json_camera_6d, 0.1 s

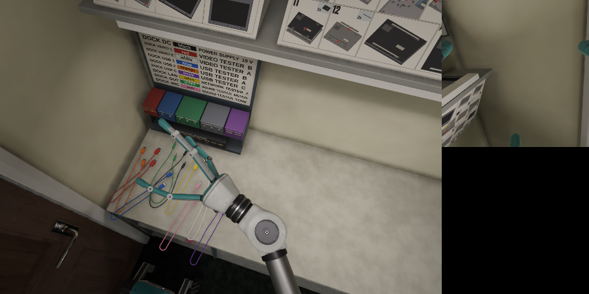R -131 4 591, -77 -58 24, -46 26 -85, 175, tips 0 -96 200, 83 48 200, -83 48 200. Base. Camera 1097, 1 -47 -88
{"arm": {"position": [-0.131, 0.004, 0.591], "rotation": [-0.433, 0.770, 0.469, -0.462, 0.257, -0.849], "gripper": 0.175, "thumb": [0.000, -0.096, 0.200], "index": [0.083, 0.048, 0.200], "middle": [-0.083, 0.048, 0.200]}, "base": [0.000, 0.000, 0.000]}

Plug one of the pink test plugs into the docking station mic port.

{"arm": {"position": [-0.125, -0.070, 0.629], "rotation": [-0.579, 0.629, 0.518, -0.525, 0.198, -0.828], "gripper": 0.175, "thumb": [0.000, -0.096, 0.200], "index": [0.083, 0.048, 0.200], "middle": [-0.083, 0.048, 0.200]}, "base": [0.000, 0.000, 0.000]}
